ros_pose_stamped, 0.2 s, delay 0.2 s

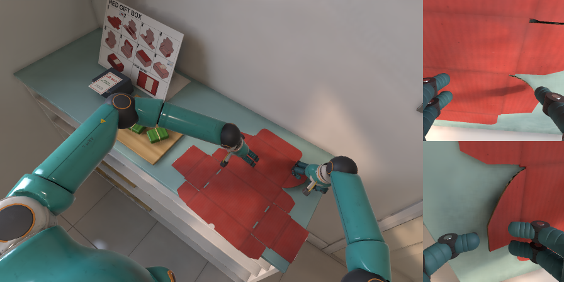R 698 -189 856, 26 19 -95, 4 98 21, 29, tips 0 -23 130, 12 23 130, -12 23 131. L 652 51 852, 44 -8 -89, 7 100 -5, 100, tips 0 59 146, 12 -59 147, -12 -58 147. Base. Camera 158 -110 1645, 49 29 -82, 59 -80 7
right_pose: {position: {x: 0.6984, y: -0.1885, z: 0.8563}, orientation: {x: 0.035, y: 0.986, z: 0.103, w: 0.127}}
right_gripper: {position: 0.0295}
right_thumb: {thumb_x: 0.0000, thumb_y: -0.0234, thumb_z: 0.1295}
right_index: {index_x: 0.0115, index_y: 0.0231, index_z: 0.1305}
right_middle: {middle_x: -0.0115, middle_y: 0.0233, middle_z: 0.1306}
left_pose: {position: {x: 0.6517, y: 0.0507, z: 0.8524}, orientation: {x: 0.028, y: 0.973, z: -0.034, w: 0.228}}
left_gripper: {position: 0.1000}
left_thumb: {thumb_x: 0.0000, thumb_y: 0.0586, thumb_z: 0.1456}
left_index: {index_x: 0.0115, index_y: -0.0593, index_z: 0.1475}
left_middle: {middle_x: -0.0115, middle_y: -0.0578, middle_z: 0.1471}
base: {forward: 0.0000, left: 0.0000, turn_left: 0.000}

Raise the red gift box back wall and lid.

right_pose: {position: {x: 0.7016, y: -0.1905, z: 0.8499}, orientation: {x: 0.127, y: 0.978, z: 0.126, w: 0.107}}
right_gripper: {position: 0.0297}
right_thumb: {thumb_x: 0.0000, thumb_y: -0.0234, thumb_z: 0.1291}
right_index: {index_x: 0.0115, index_y: 0.0232, index_z: 0.1306}
left_pose: {position: {x: 0.5620, y: 0.0159, z: 0.8584}, orientation: {x: 0.021, y: 0.950, z: -0.040, w: 0.310}}
left_gripper: {position: 0.1007}
left_thumb: {thumb_x: 0.0000, thumb_y: 0.0596, thumb_z: 0.1456}
left_index: {index_x: 0.0115, index_y: -0.0583, index_z: 0.1464}
left_middle: {middle_x: -0.0115, middle_y: -0.0582, middle_z: 0.1470}
base: {forward: -0.0001, left: 0.0000, turn_left: 0.000}
